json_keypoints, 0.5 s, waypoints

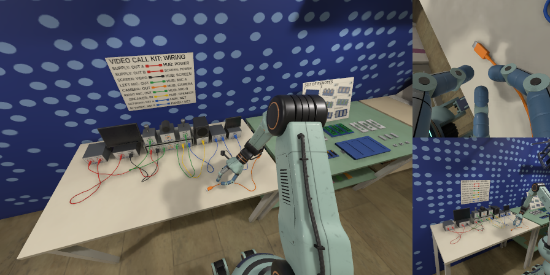R 395 26 59, -17 70 -69, 16 -68 -72, 20, tips 0 -18 147, 16 9 147, -16 9 147. Base. Head -14 44. Camera 52 190 731, 70 -17 -69, -24 -97 0
{"arm": {"points": [414.8, -58.4, 142.0, 391.5, 39.2, 73.1, 397.8, 11.8, 44.0], "thumb": [0.0, -18.4, 146.7], "index": [15.6, 9.1, 146.7], "middle": [-15.8, 9.2, 147.0]}, "base": [0.0, 0.0, 0.000], "head": [-0.244, 0.767]}

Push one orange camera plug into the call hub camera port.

{"arm": {"points": [411.3, -18.9, 105.5, 388.0, 78.8, 36.8, 394.5, 51.1, 7.3], "thumb": [0.0, -18.7, 146.7], "index": [15.8, 9.0, 147.0], "middle": [-16.1, 9.3, 146.7]}, "base": [0.0, -0.4, 0.000]}
